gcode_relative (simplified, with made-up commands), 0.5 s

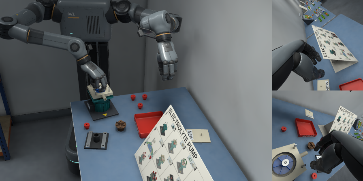R 503 101 196, -1 -1 -100, 56 83 -2, 30, tips 17 24 124, 26 70 125, 6 70 125, -13 40 66. L 655 397 367, -1 0 -100, -94 -34 0, 24, tips 17 -26 124, 25 -67 124, 6 -67 124, -13 -41 66. Base. Camera 1760 263 1066, -82 1 -58, 0 100 2

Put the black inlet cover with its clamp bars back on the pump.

T1 G91 G1 X126.6 Y1.6 Z-31.2 A0.1 B0.2 C-21.1 S30.0
